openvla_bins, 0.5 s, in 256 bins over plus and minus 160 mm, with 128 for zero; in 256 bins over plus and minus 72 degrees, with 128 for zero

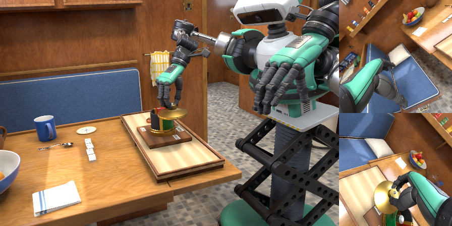R 9 -32 971, 5 95 32, -72 25 -65, 22, tips 15 28 124, 24 65 125, 6 64 125, -10 43 56, -22 42 51. L 231 -23 566, 5 95 32, 94 -16 31, 96, tips 15 12 123, 21 -106 124, 4 -106 125, -13 -107 122, -28 -104 102. Base. Camera 471, -5 -95 -32

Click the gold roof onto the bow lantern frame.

100 113 193 126 87 114 19 128 128 128 128 128 128 128 128 128 128 128 128 128 128 128 128 128 128 128 128 128 255 128 128 128 128 128 128 128 128 128 128 128 128 128 128 128 128 128 128
